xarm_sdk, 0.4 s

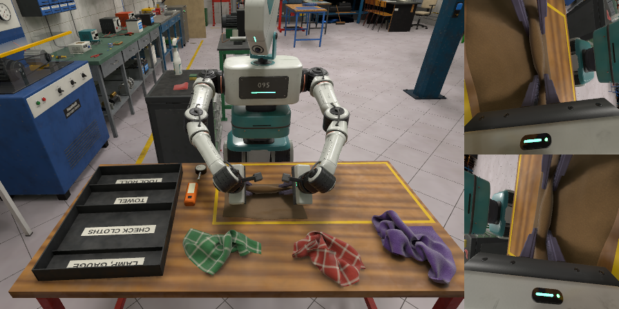R 456 -71 848, -67 29 -69, 72 0 -69, 24. L 457 58 846, -67 -30 -68, -71 0 70, 14. Base. Camera 1299 -106 1535, -85 -2 -53, -1 100 -2
right.set_servo_cartesian([455.5, -71.3, 848.1, -134.8, -12.2, 78.3])
right.set_gripper_position(159)
left.set_servo_cartesian([456.9, 58.4, 846.3, 134.2, -12.4, -77.7])
left.set_gripper_position(96)
base.move(0.0, 0.0, 0.0)

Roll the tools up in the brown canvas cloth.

right.set_servo_cartesian([453.8, -71.9, 850.1, -134.7, -12.2, 78.3])
right.set_gripper_position(239)
left.set_servo_cartesian([455.2, 57.7, 848.3, 134.8, -12.3, -77.8])
left.set_gripper_position(182)
